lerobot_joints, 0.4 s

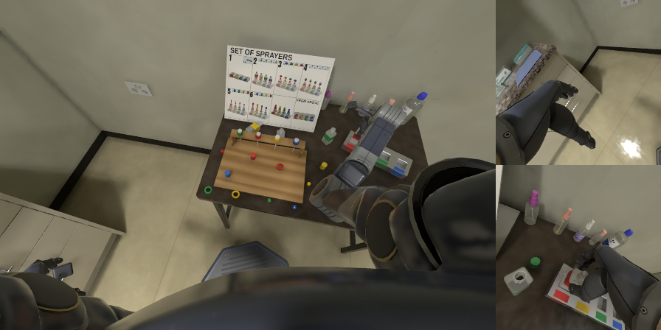R joints 26 31 27 66 -10 -56 -4, 491 -568 89, 3 1 -100, 68 -73 1, 28, tips 15 25 124, 23 68 125, 6 68 125, -10 43 56, -22 42 51. L joints 49 -22 32 130 32 -79 -32, 179 430 164, 0 0 -100, -77 -64 0, 96, tips 15 12 123, 21 -106 124, 4 -106 125, -13 -107 122, -28 -104 102. Torso joints 650. Base. Camera 95 -15 742, 46 -10 -88, -21 -98 0
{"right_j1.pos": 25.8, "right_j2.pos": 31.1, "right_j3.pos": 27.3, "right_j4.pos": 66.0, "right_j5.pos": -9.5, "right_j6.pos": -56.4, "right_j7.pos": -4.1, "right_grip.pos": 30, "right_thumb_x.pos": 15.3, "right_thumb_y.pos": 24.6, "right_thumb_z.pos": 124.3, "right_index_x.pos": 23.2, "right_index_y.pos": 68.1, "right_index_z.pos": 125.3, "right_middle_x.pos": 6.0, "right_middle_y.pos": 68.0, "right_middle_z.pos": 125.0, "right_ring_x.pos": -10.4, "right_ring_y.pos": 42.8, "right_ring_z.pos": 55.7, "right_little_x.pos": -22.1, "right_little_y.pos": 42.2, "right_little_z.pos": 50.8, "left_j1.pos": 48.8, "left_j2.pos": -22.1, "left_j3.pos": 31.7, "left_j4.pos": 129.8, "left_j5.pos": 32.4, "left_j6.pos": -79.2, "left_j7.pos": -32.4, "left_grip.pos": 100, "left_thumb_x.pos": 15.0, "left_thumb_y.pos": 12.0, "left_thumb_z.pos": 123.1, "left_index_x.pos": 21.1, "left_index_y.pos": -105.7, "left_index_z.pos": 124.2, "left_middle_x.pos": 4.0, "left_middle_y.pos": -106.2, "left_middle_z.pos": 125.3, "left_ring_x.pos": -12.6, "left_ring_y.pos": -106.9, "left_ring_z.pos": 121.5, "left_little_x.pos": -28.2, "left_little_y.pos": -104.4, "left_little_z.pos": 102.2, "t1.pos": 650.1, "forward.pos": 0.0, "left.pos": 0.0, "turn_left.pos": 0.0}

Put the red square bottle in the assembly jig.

{"right_j1.pos": 26.0, "right_j2.pos": 30.8, "right_j3.pos": 27.4, "right_j4.pos": 64.5, "right_j5.pos": -9.4, "right_j6.pos": -54.7, "right_j7.pos": -4.1, "right_grip.pos": 14, "right_thumb_x.pos": 17.3, "right_thumb_y.pos": 48.8, "right_thumb_z.pos": 117.3, "right_index_x.pos": 22.0, "right_index_y.pos": 56.3, "right_index_z.pos": 122.2, "right_middle_x.pos": 5.3, "right_middle_y.pos": 56.2, "right_middle_z.pos": 120.9, "right_ring_x.pos": -10.5, "right_ring_y.pos": 43.0, "right_ring_z.pos": 55.4, "right_little_x.pos": -21.7, "right_little_y.pos": 42.2, "right_little_z.pos": 50.9, "left_j1.pos": 48.8, "left_j2.pos": -22.1, "left_j3.pos": 31.7, "left_j4.pos": 129.8, "left_j5.pos": 32.4, "left_j6.pos": -79.2, "left_j7.pos": -32.4, "left_grip.pos": 100, "left_thumb_x.pos": 15.0, "left_thumb_y.pos": 12.0, "left_thumb_z.pos": 123.1, "left_index_x.pos": 21.1, "left_index_y.pos": -105.7, "left_index_z.pos": 124.2, "left_middle_x.pos": 4.0, "left_middle_y.pos": -106.2, "left_middle_z.pos": 125.3, "left_ring_x.pos": -12.6, "left_ring_y.pos": -106.9, "left_ring_z.pos": 121.5, "left_little_x.pos": -28.2, "left_little_y.pos": -104.4, "left_little_z.pos": 102.2, "t1.pos": 650.1, "forward.pos": 0.1, "left.pos": -0.1, "turn_left.pos": 0.0}
